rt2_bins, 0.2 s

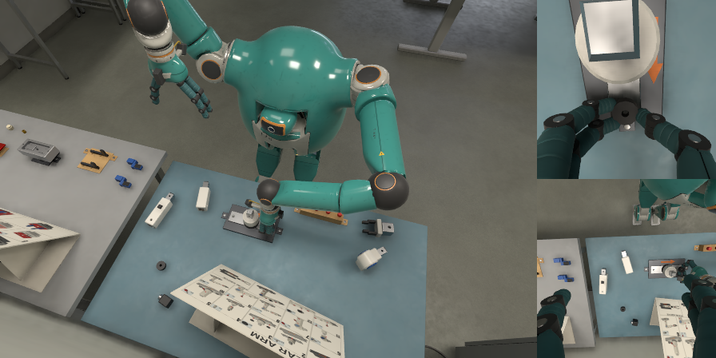R 290 -232 427, 0 0 -100, 0 100 0, 126, tips 0 -75 146, 12 74 147, -12 74 147. L 391 40 36, -1 1 -100, -99 13 1, 18, tips 0 18 145, 12 -20 146, -12 -14 145. Base. Camera 760 154 967, -50 -16 -85, -28 96 -1

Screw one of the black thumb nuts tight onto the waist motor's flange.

0 128 128 128 128 128 128 0 128 128 128 128 128 128 128 128 128 128 128 128 128 128 125 249 128 128 128 128 129 127 128 127 129 128 128 128
